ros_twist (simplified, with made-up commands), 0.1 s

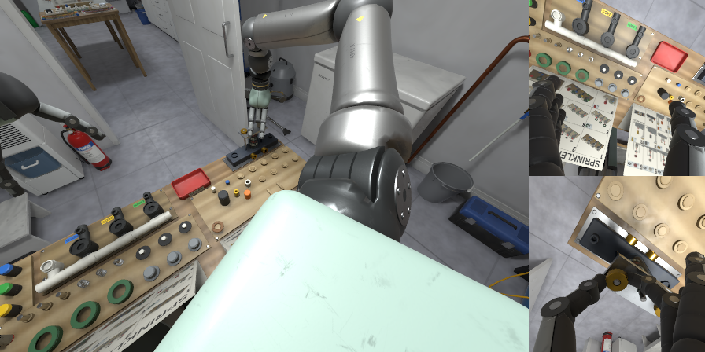R 465 -614 138, 0 0 -100, -36 93 0, 21, tips 0 -20 144, 23 86 142, 0 19 146, -23 86 142. L 557 -68 363, 0 0 -100, 0 -100 0, 126, tips 0 76 145, 23 -74 147, 0 -74 147, -23 -74 147. Camera 96 -67 621, 33 -52 -79, -84 -54 0

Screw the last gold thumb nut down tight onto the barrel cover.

right_twist: {linear: {x: 0.000, y: 0.000, z: 0.000}, angular: {x: 0.01, y: 0.00, z: -0.08}}
right_gripper: {position: 0.007}
right_thumb: {thumb_x: 0.000, thumb_y: 0.000, thumb_z: 0.000}
right_index: {index_x: 0.000, index_y: 0.000, index_z: 0.000}
right_middle: {middle_x: 0.000, middle_y: 0.000, middle_z: 0.000}
right_ring: {ring_x: 0.000, ring_y: 0.000, ring_z: 0.000}
left_twist: {linear: {x: 0.000, y: 0.000, z: 0.000}, angular: {x: 0.00, y: 0.00, z: 0.00}}
left_gripper: {position: 0.126}
left_thumb: {thumb_x: 0.000, thumb_y: 0.000, thumb_z: 0.000}
left_index: {index_x: 0.000, index_y: 0.000, index_z: 0.000}
left_middle: {middle_x: 0.000, middle_y: 0.000, middle_z: 0.000}
left_ring: {ring_x: 0.000, ring_y: 0.000, ring_z: 0.000}
